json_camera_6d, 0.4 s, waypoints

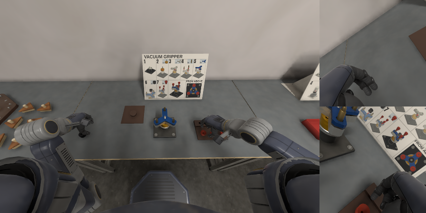R 244 127 565, 0 61 79, -39 -73 57, 27, tips 15 18 124, 15 76 126, 6 44 74, -10 40 66, -22 39 59. L -364 108 546, 0 61 79, 23 77 -59, 44, tips 15 -19 124, 24 -79 126, 6 -77 125, -10 -40 65, -21 -39 59. Base. Head 0 52. Camera 589, 0 -61 -79
{"right": {"position": [0.244, 0.127, 0.565], "rotation": [-0.921, 0.309, -0.240, -0.391, -0.726, 0.566], "gripper": 0.027, "thumb": [0.015, 0.018, 0.124], "index": [0.015, 0.076, 0.126], "middle": [0.006, 0.044, 0.074], "ring": [-0.010, 0.040, 0.066], "little": [-0.022, 0.039, 0.059]}, "left": {"position": [-0.364, 0.108, 0.546], "rotation": [0.972, -0.187, 0.139, 0.233, 0.770, -0.594], "gripper": 0.044, "thumb": [0.015, -0.019, 0.124], "index": [0.024, -0.079, 0.126], "middle": [0.006, -0.077, 0.125], "ring": [-0.010, -0.040, 0.065], "little": [-0.021, -0.039, 0.059]}, "base": [0.000, 0.000, 0.000], "head": [0.000, 0.908]}

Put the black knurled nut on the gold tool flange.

{"right": {"position": [0.244, 0.127, 0.565], "rotation": [-0.921, 0.309, -0.240, -0.391, -0.726, 0.566], "gripper": 0.027, "thumb": [0.015, 0.018, 0.124], "index": [0.015, 0.076, 0.126], "middle": [0.006, 0.044, 0.074], "ring": [-0.010, 0.040, 0.066], "little": [-0.021, 0.039, 0.059]}, "left": {"position": [-0.442, 0.136, 0.573], "rotation": [0.861, -0.399, 0.315, 0.508, 0.680, -0.529], "gripper": 0.046, "thumb": [0.015, -0.017, 0.124], "index": [0.023, -0.077, 0.126], "middle": [0.006, -0.078, 0.125], "ring": [-0.010, -0.040, 0.066], "little": [-0.021, -0.038, 0.059]}, "base": [0.000, 0.000, 0.000], "head": [0.000, 0.908]}
